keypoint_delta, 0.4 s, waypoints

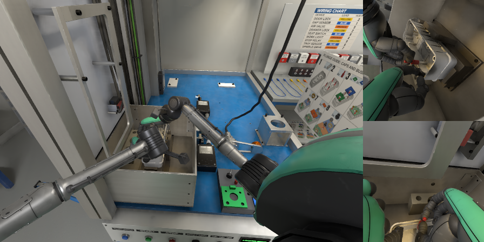R -134 477 491, -19 94 -29, -83 0 55, 0, tips 18 36 106, 19 54 108, 7 44 64, -9 41 57, -21 41 52. L -144 475 385, -48 88 -8, 1 -9 -100, 0, tips 33 -78 95, 29 -110 121, 5 -40 64, -10 -37 59, -22 -38 54. Base. Head -36 36. Camera 1437, 1 60 80, 100 -2 0

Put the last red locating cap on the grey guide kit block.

R501497502503500497496501502t501505498i501494496m500501499r499503499l500501499 L500508502498498492498500491t500500500i505506502m500500500r500500501l500500500 B500500500
